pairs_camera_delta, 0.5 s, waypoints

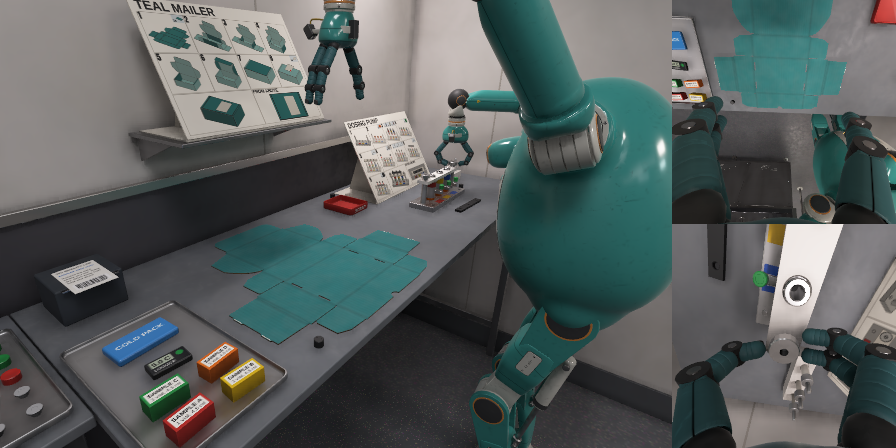R 432 -216 1468, 3 92 39, -92 -12 36, 36, tips 0 -27 130, 12 26 131, -12 25 131. L 4 -262 802, -1 92 38, 63 -29 72, 126, tips 0 75 145, 12 -74 147, -12 -74 147. Base. Camera 461, 0 -92 -38

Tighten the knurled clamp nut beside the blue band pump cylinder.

R: position x=+0 y=+0 z=+0 rotation rx=-0.1 ry=-8.3 rz=-3.3 grip=-17 thumb thumb_x=+0 thumb_y=+5 thumb_z=+0 index index_x=+0 index_y=-12 index_z=+0 middle middle_x=+0 middle_y=-10 middle_z=+0 | L: position x=+0 y=+0 z=+0 | base forward=+0 left=+0 turn_left=+0.0
